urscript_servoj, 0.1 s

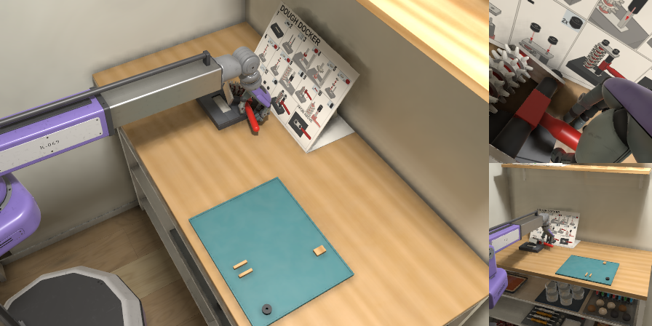R joints 12 86 306 -3 -73 20, 845 -157 43, -34 23 -91, 78 -47 -41, 35, tips 15 23 121, 21 72 123, 4 73 122, -12 73 120, -27 75 108. Torso joints 708. Base. Camera 29 -940 1172, 45 44 -78, 70 -71 0
servoj([0.2105, 1.4997, 0.306, -0.0588, -1.2804, 0.3552])
rq_move(160)
set_thumb([0.015, 0.023, 0.121])
set_index([0.021, 0.072, 0.123])
set_middle([0.004, 0.073, 0.122])
set_ring([-0.012, 0.073, 0.120])
set_little([-0.027, 0.075, 0.108])
set_torso([0.708])
set_base([0.000, 0.000, 0.0000])

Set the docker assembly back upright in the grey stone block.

rq_move(179)
set_thumb([0.015, 0.027, 0.121])
set_index([0.021, 0.068, 0.123])
set_middle([0.004, 0.069, 0.122])
set_ring([-0.012, 0.068, 0.120])
set_little([-0.027, 0.071, 0.108])
